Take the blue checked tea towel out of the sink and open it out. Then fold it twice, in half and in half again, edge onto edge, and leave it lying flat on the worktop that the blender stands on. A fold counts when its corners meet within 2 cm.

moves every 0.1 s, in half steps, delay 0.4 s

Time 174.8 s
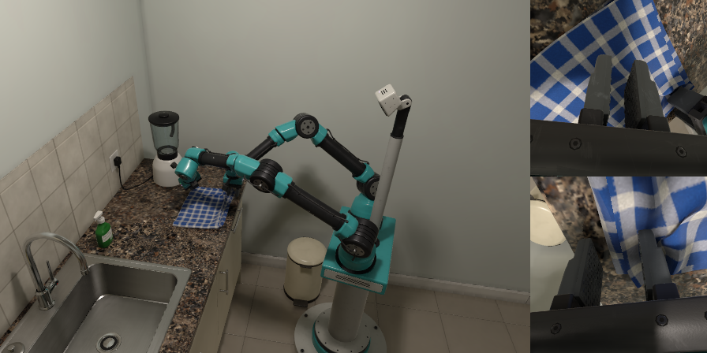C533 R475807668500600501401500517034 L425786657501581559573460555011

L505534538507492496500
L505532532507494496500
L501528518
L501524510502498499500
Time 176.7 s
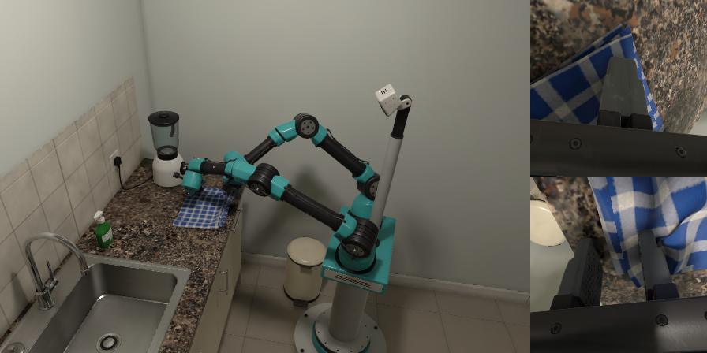C533 R475807668500600501401500517034 L426802674497570572560444557000

R500500500 L500500500
hold
hold
hold
hold
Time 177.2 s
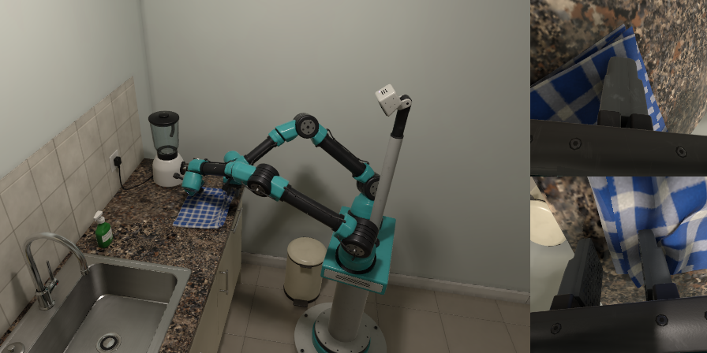C533 R475807668500600501401500517034 L426803674497570572561444557000

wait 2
L500502500
L500504500
R504502499
R506502500
R508500500
R510500499
R510500499
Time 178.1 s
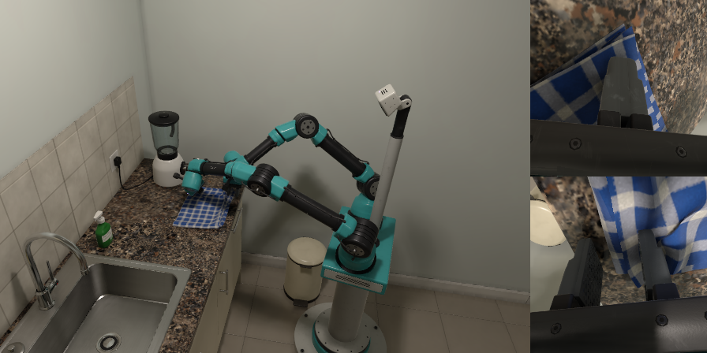C533 R475807668500600501401500517034 L426803674497570572560444557000

R508500500
R504502501
hold
hold
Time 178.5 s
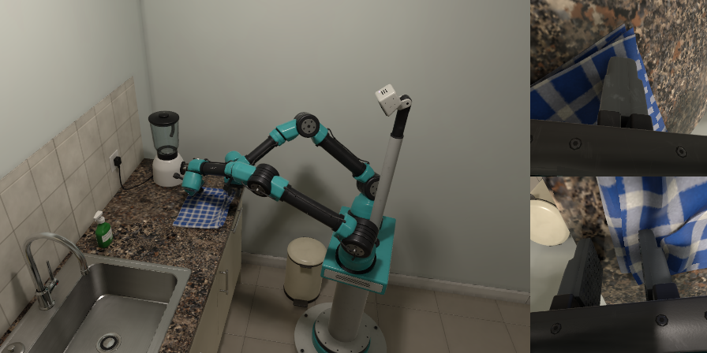C533 R476807668500600501401500517034 L426803674497570572560444557000

hold
R501498502
R499496504
R501494510
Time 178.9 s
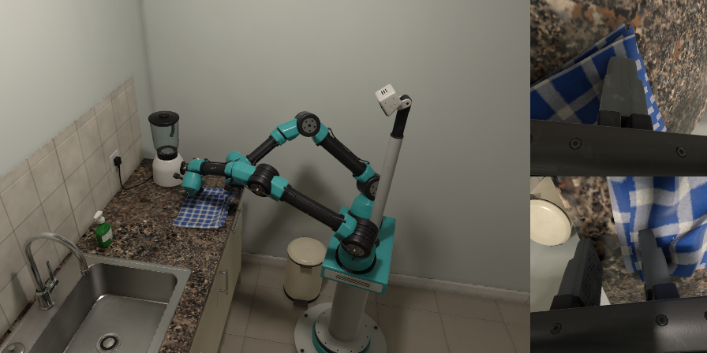C533 R477807668500600501401500517034 L426803674497570572560444557000

R500494513
R498498513
R493500512
R490502509
R489504505
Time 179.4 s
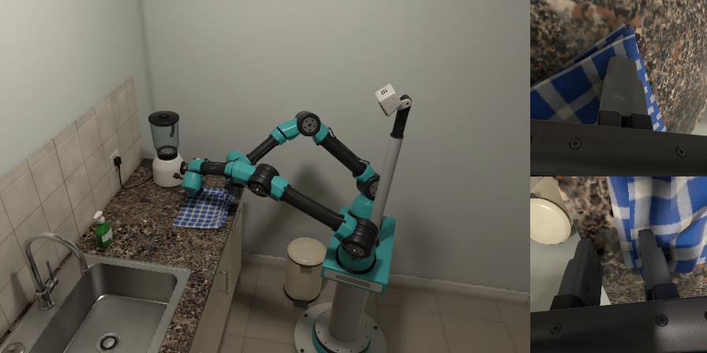C533 R478806669500600501401500517034 L426803674497570572560444557000

hold
R498502501
hold
hold
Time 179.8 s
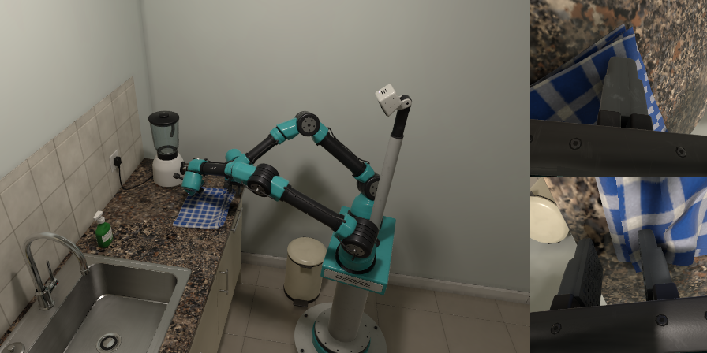C533 R476806671500600501401500517034 L426803674497570572560444557000

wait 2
R498502501
R498504501
R500504500
R502504499
R500506500
R500500500 L500500500
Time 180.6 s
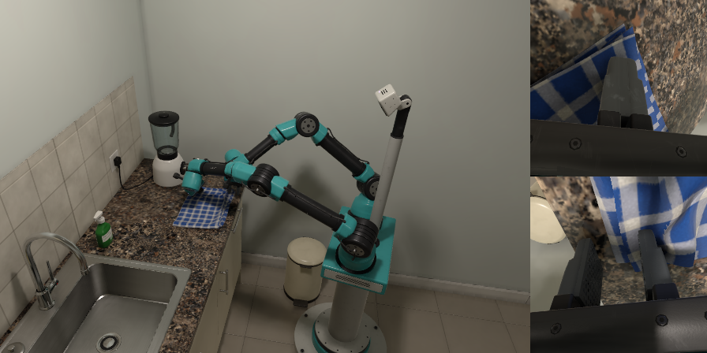C533 R475807671500600501401500517034 L426803674497570572560444557000

hold
hold
hold
hold
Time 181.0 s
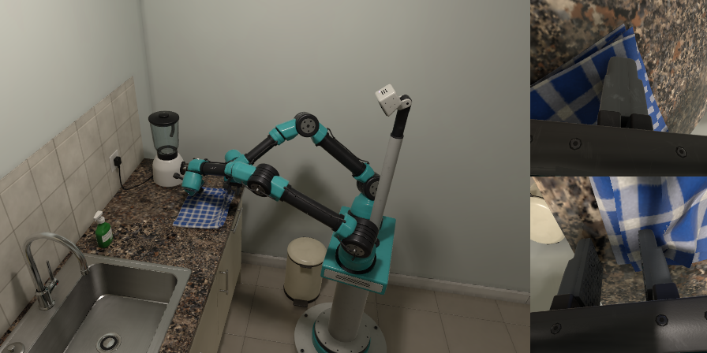C533 R475807671500600501401499517034 L426803674497570572560444557000

hold
L500504500
L500508500
R502502501 L500508500
R506502500
R508502500
R508502498
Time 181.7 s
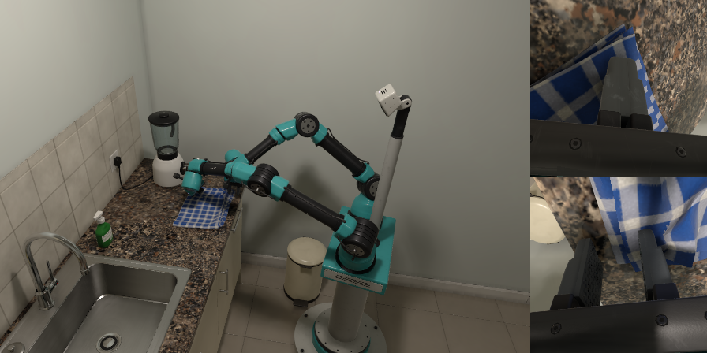C533 R475807671500600501401500517034 L426803674497570572560444557000

R506502500
R506502500
R508502500
R508504498499498498500
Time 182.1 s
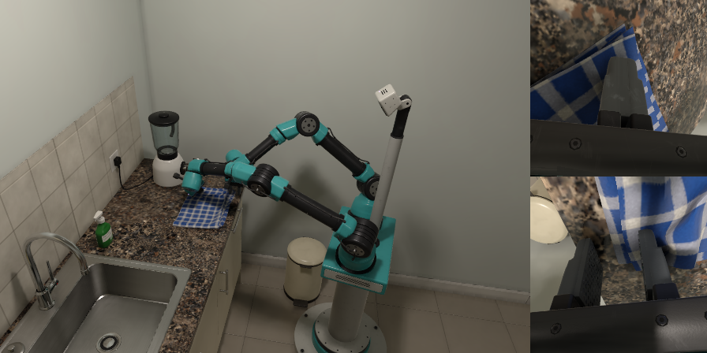C533 R477807671500600501401500517034 L426803674497570572560444557000

hold
R502502499
hold
hold
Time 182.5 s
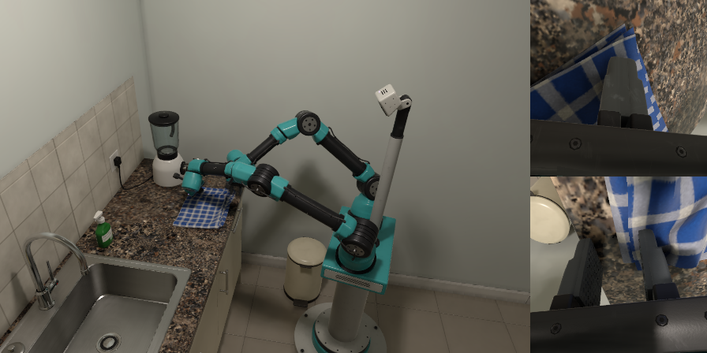C533 R478807671500600501401500517034 L426803674497570572560444557000

R504504501
R506504500
R508504500
R508504498
R508504500
R508504500
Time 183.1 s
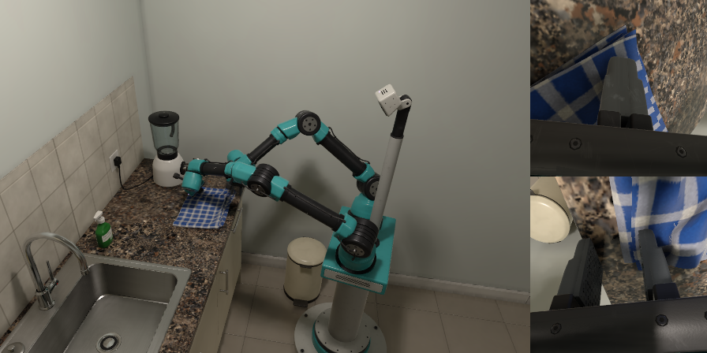C533 R479807671500600500401500516035 L426803674497570572560444557000

hold
hold
hold
R502500499
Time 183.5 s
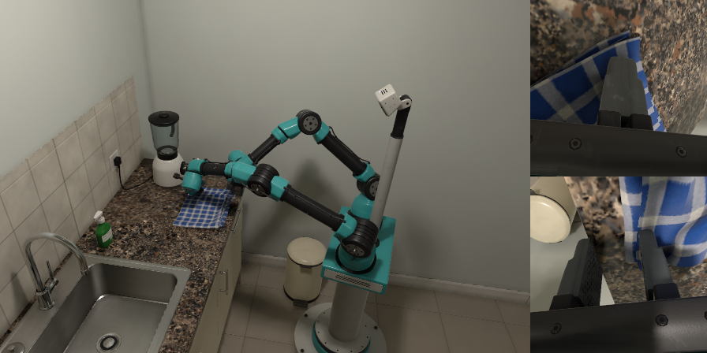C533 R480807671500600501401500516035 L426803674497570572560444557000

R502496499498502499500
R499490502
R496482507500502500494
R494478514500500500500
R489476520
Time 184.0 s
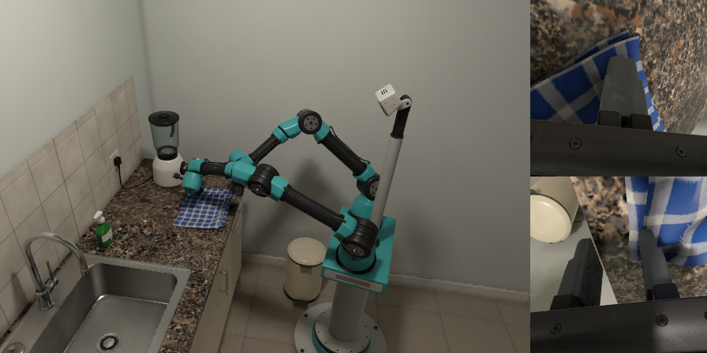C533 R481807671500600500401500516034 L426803674497570572560444557000

R486480525
R485484525
R486490523
R489494518
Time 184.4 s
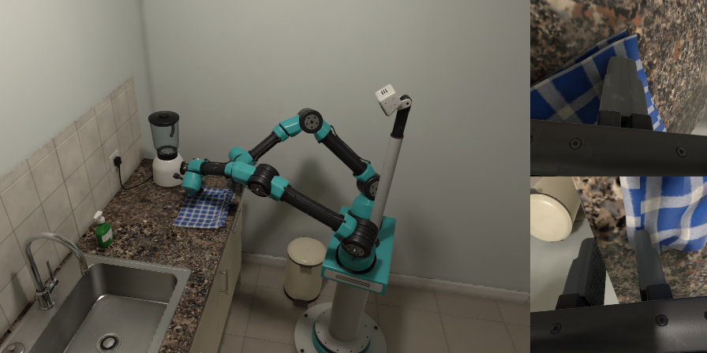C533 R480803673500600499401500517028 L426803674497570572560444557000

hold
hold
hold
R496502493
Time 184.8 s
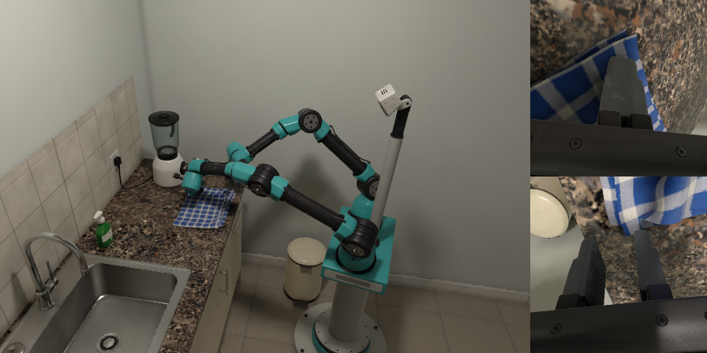C533 R477800678500600499401500517028 L426803674497570572560444557000

R492502486
R489504478
R488504474
R489510476
R491514482502500499500
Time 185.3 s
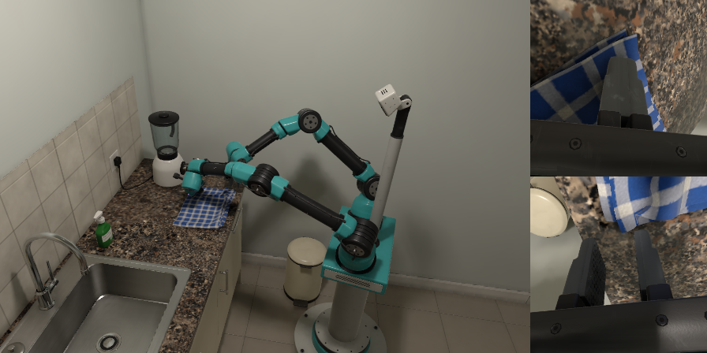C533 R476800678500600499401500517028 L426803674497570572560444557000

R492516488
R494518493
R494516500
R494512500
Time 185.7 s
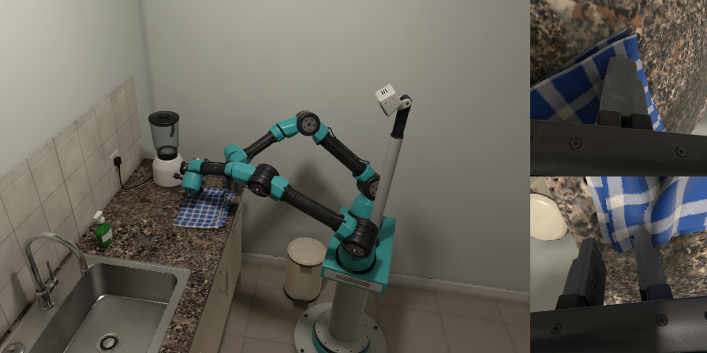C533 R474801673500600500401500517028 L426803674497570572560444557000

R496508499
R496506501
hold
hold
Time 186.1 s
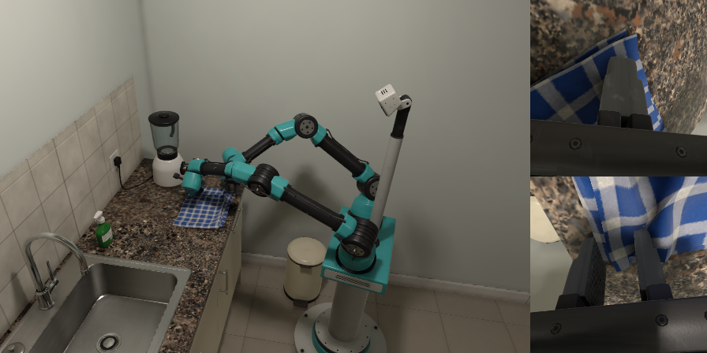C533 R472805672501600500401500517028 L426803674497570572560444557000

hold
hold
R500502500
R500504500
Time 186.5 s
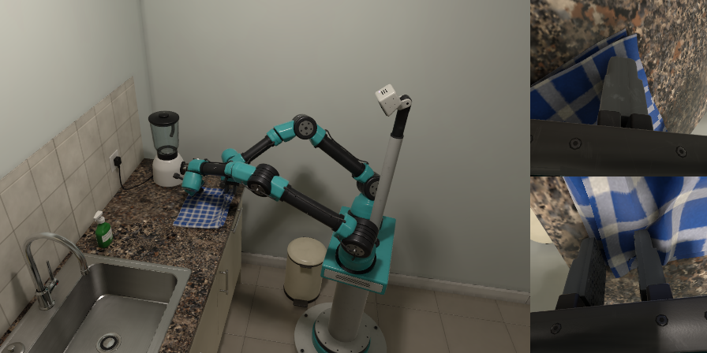C533 R472806672500600500401500517028 L426803674497570572560444557000

R500504500
R500504500
R500504500
R500504500
R500504500
R500500500 L500500500
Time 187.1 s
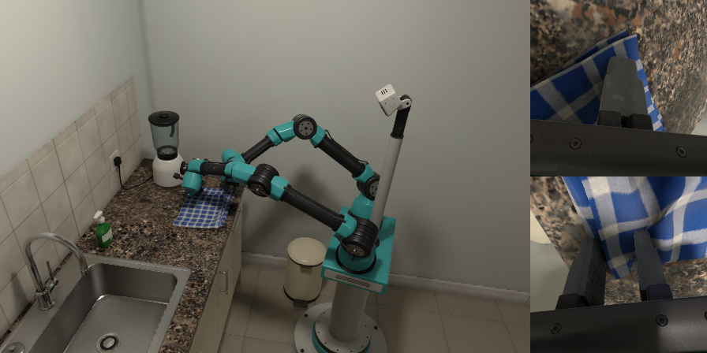C533 R472807672500600500401500517028 L426803674497570572560444557000

hold
hold
hold
hold
hold
